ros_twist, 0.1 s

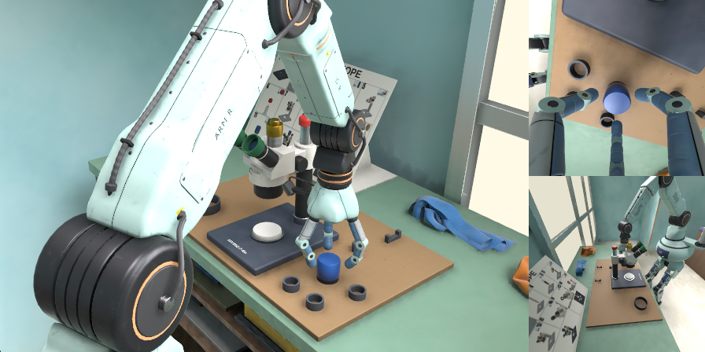R 496 14 65, 0 -1 -100, 89 -46 0, 60, tips 0 -38 146, 33 19 147, -33 19 147. Base. Camera -373 -405 701, 75 49 -44, 55 -84 1

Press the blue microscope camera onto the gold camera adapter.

twist: {linear: {x: 0.001, y: 0.000, z: -0.044}, angular: {x: 0.00, y: 0.00, z: 0.00}}
gripper: {position: 0.052}
thumb: {thumb_x: 0.000, thumb_y: 0.031, thumb_z: -0.005}
index: {index_x: -0.041, index_y: -0.025, index_z: -0.010}
middle: {middle_x: 0.041, middle_y: -0.026, middle_z: -0.010}
cmd_vel: {linear: {x: 0.000, y: 0.000}, angular: {z: 0.00}}
